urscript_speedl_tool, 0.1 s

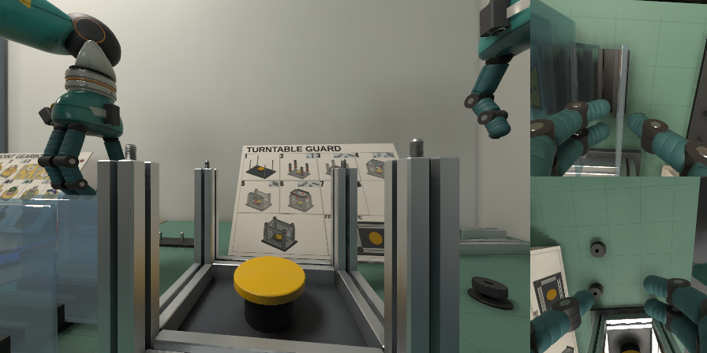R 303 -66 201, 1 100 -1, -10 0 -100, 43, tips 0 -30 145, 12 30 146, -12 30 147. L -279 19 287, 0 100 0, 10 0 100, 15, tips 0 17 146, 12 -15 147, -12 -15 147. Base. Head 6 0. Camera 174, 0 0 100, 100 0 0

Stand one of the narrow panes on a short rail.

speedl(in_tool([0.000, 0.000, 0.000, 0.00, 0.00, 0.00]), a=5) # right
rq_move(166) # right
set_thumb([0.000, 0.000, 0.000]) # right
set_index([0.000, 0.000, 0.000]) # right
set_middle([0.000, 0.000, 0.000]) # right
speedl(in_tool([-0.007, 0.000, 0.028, 0.00, 0.00, 0.00]), a=5) # left
rq_move(224) # left
set_thumb([0.000, 0.000, 0.000]) # left
set_index([0.000, 0.000, 0.000]) # left
set_middle([0.000, 0.000, 0.000]) # left
set_base([0.000, 0.000, 0.00])
set_head([0.00, 0.00])
